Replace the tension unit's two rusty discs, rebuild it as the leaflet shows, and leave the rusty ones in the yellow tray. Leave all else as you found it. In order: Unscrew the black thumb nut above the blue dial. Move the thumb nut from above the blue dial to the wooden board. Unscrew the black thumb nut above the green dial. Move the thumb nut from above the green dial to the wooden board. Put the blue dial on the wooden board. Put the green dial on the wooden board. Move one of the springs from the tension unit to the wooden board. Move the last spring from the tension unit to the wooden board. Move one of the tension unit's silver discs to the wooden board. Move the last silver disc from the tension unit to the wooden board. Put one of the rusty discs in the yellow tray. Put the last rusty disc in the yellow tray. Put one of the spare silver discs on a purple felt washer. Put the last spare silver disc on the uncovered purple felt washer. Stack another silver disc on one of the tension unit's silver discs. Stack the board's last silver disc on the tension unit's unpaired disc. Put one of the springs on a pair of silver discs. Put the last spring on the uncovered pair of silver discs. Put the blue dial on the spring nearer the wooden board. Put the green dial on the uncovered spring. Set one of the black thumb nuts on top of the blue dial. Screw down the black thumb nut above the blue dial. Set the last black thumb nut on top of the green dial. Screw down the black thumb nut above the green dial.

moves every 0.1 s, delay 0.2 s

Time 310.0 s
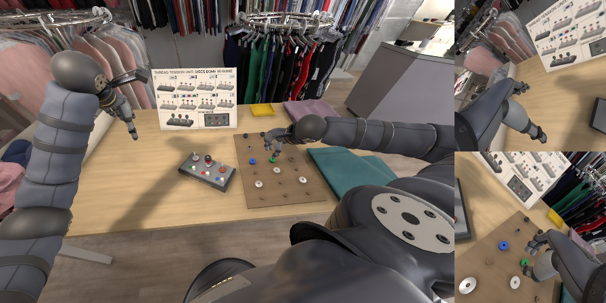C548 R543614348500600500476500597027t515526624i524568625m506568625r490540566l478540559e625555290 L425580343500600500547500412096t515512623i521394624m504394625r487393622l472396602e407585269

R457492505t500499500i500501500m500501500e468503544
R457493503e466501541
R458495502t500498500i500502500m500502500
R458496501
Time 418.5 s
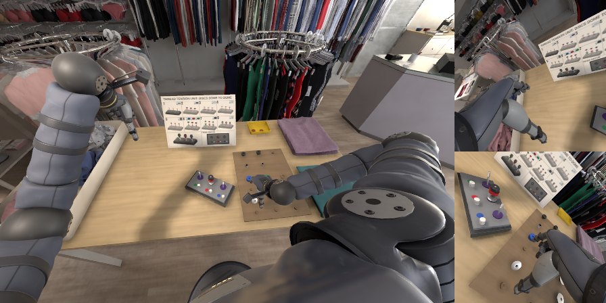C548 R533656324500600500476500597071t515488623i515605624m506543575r490541566l479539560e611572309 L425580343500600500547500412096t515512623i521394624m504394625r487393622l472396602e407585269

R500501500501497499500t500503501i500497501
R500501499502496499500
R500500499503494499500t500505501i500495501
R500500498504492499500t500507502i500491502m500500498r500500499l500500499
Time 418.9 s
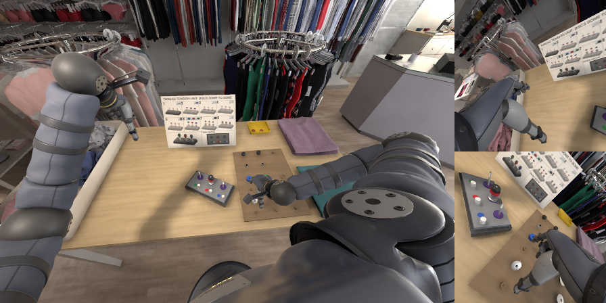C548 R533657324501600501474500597070t515489623i515604624m506543575r490541566l479539560e611572309 L425580343500600500547500412096t515512623i521394624m504394625r487393622l472396602e407585269

R500501497505490498500t500506500i500494500m500500499r500499500l500501500
R500502497505488498500t500504500i500495500l500501500
R500502497506487498500t500506499i500497499m500500501l500500501
R501501497506486498500t500505499i500495499
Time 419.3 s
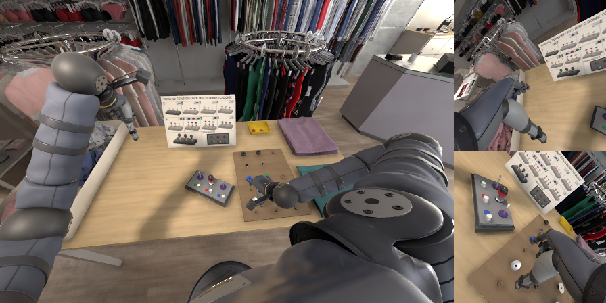C548 R533657323502600507463494593058t515496625i515595626m506543574r490540566l479539559e612572308 L425580343500600500547500412096t515512623i521394624m504394625r487393622l472396602e407585269

R501501496506486497500t500505499i500492492
R501502496506486497500t500506495
R501502496506486498500t500509489i500492487
R501501497507486498500t500511484i499496492
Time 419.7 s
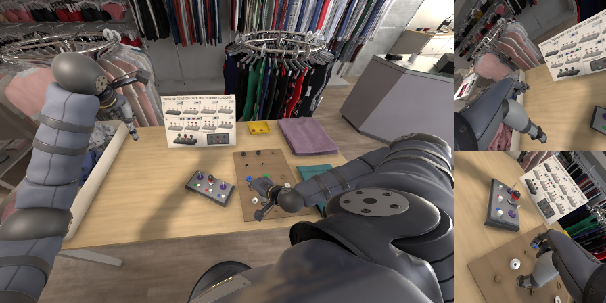C548 R533658322504599516444488582048t515503624i516588623m506543574r490540566l479539560e614571306 L425580343500600500547500412096t515512623i521394624m504394625r487393622l472396602e407585269

R501501497507487498500t500510487i500496492
R501502497506487498500t500505493i501496496
R501502497506486497500t500502498i501496498
R501502497506486497500t500501500i500497499m500500499r500501499l500500499
